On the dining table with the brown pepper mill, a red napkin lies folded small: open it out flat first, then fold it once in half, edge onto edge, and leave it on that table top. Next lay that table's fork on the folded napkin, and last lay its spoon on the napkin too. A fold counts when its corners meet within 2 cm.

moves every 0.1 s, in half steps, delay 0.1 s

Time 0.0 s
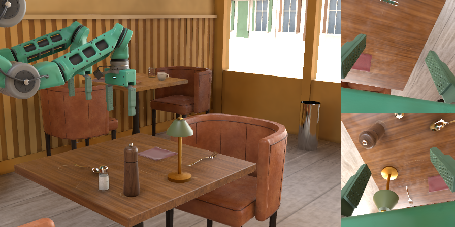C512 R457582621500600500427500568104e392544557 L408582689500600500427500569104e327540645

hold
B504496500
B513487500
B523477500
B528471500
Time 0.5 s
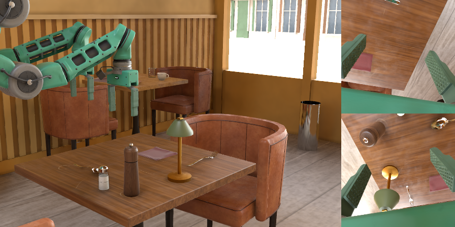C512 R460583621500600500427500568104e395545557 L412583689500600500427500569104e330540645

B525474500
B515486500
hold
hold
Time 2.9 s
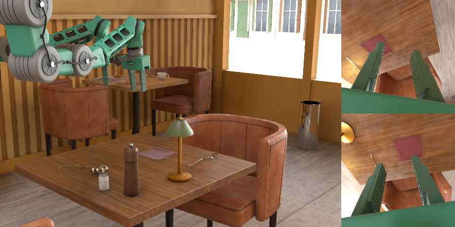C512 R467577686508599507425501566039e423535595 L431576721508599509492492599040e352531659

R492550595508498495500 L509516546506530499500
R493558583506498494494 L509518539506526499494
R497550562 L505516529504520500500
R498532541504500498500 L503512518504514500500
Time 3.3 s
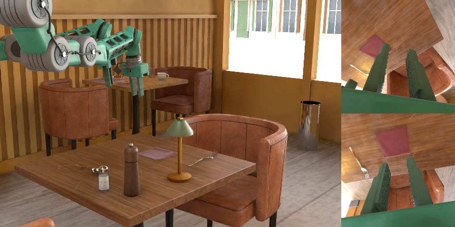C512 R465587705510599510424501565028e425529609 L433580730510599511513488598028e354530663

R500518519 L504504509
hold
L500500500
R503502499
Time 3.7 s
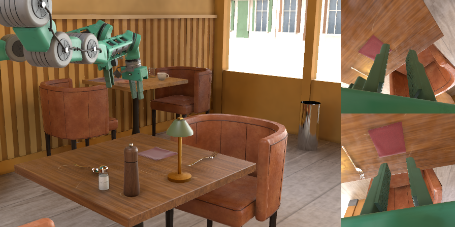C512 R465590709511599511424501565028e425527613 L433581732511599512517486598028e355530664

hold
hold
R500502500 L500502500
R500510500e500518500 L500510500e500506500
R500522500e500530500 L500522500e500518500
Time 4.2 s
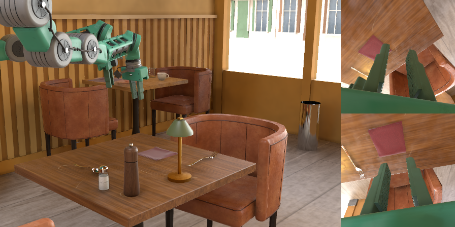C512 R465590709511599512424501565028e425527613 L433581732511599512517486598028e355531664

R499534497e500536500 L499534497e500532500
R500540500e500538500 L501540498e500540500
R500550500e500546500 L500550500e500546500
R500556500e500550500 L500556500e500550500
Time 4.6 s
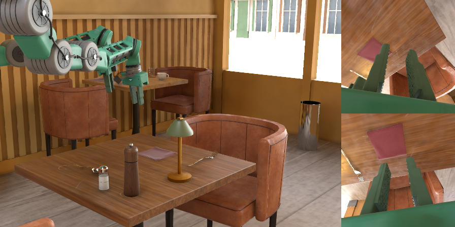C512 R465597709511599512424501565028e425534613 L433587732511599512517486598028e355536664

R500554500e500548500 L500552500e498550499
R500550500e500546500 L500550500e500548500
R500542500e500544500 L500542500e500544500
R500540500e500544500 L500542500e500542500
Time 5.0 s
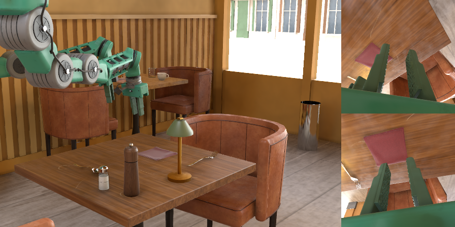C512 R465608709511599512424501565028e425545613 L433599732511599512517486598028e355547664

R500542500e500544500 L500540500e500542500
R500544500e500544500 L500544500e500544500
R500544500e500544500 L500544500e500544500
R500542500e500544500 L500544500e500544500
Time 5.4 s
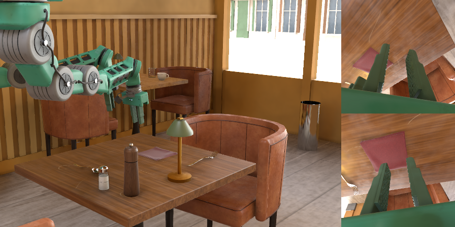C512 R465617709511599512424501565028e425554613 L433608732511599512517486598028e355556664

R500542500e500544500 L500540500e499544502
R500544500e500544500 L500542500e499544502
R500544500e500542500 L500544500e500542500
R500542500e500540500 L500542500e500540500
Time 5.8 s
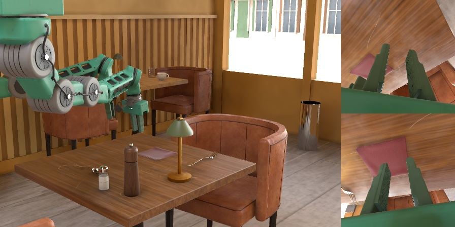C512 R465627709511599512424501565028e425563613 L433617732511599512517486598028e355566664

R500540500e500540500 L500540500e500540500
R500538500e500540500 L500538500e500540500
R500534500e500540500 L500536500e499538502
R500528500e500536500 L500528500e501534503
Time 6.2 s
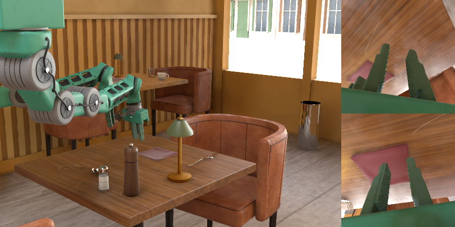C512 R465635709511599512424501565028e425572613 L433626732511599512517486598028e355574664

R500518500e500524500 L499516502e501524503
Re500512500 L500506500
hold
hold
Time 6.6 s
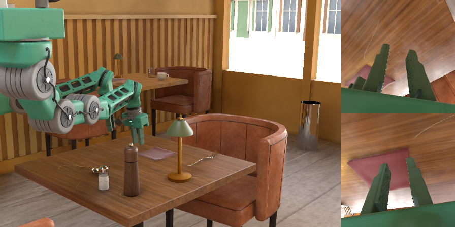C512 R465639709511599512424501565028e425577613 L433630732511599512517486598028e355580664

R508516503499502502500 L500502500
R516532508498506503500
R521544508497508505500
R520544510497506505500
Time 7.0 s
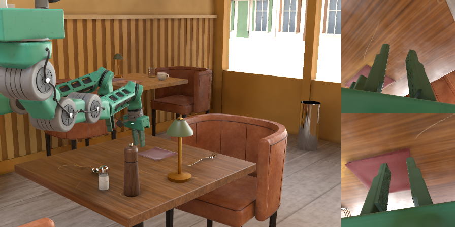C512 R467643709510599510425500566028e426576615 L433630732511599512517486598028e355580664

R511536505
R503520502
R498510499
hold
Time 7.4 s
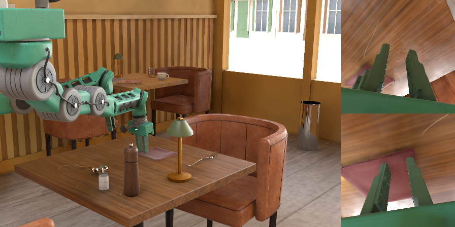C512 R470650711508599509427500568028e429571619 L433630732511599512517486598028e355580664

hold
hold
R500502500
R500506500
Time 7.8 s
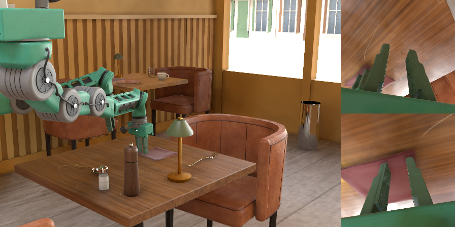C512 R469650710508599509427500568028e429572618 L433630732511599512517486598028e355580664

R500508500
R500510500
R500510500
R500500500
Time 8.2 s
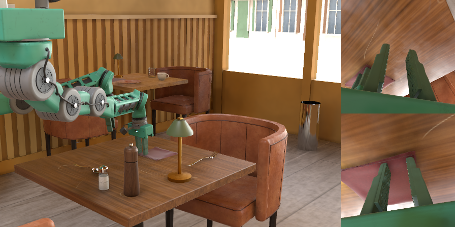C512 R469651711508599509427500568027e429572619 L433630732511599512517486598028e355580664

hold
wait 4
R501502498500500500496
R502502497500500500490
R503502495500500500490
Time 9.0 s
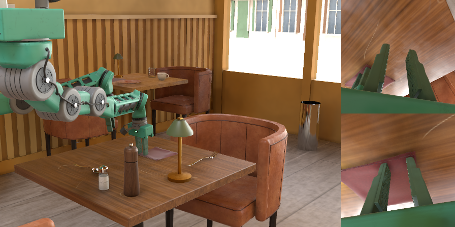C512 R470651711508599509427500568027e429572619 L433630732511599512517486598028e355580664

R503504495500500500490
R505504496500500500490
R504502498500500500493
R504502498
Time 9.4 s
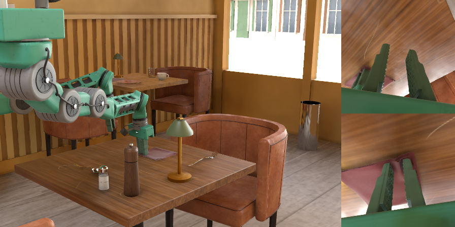C512 R470652710508599509427500568017e429573618 L433630732511599512517486598028e355580664

R504504498500500500491
R505504496
R503504495500500500493
R502502497
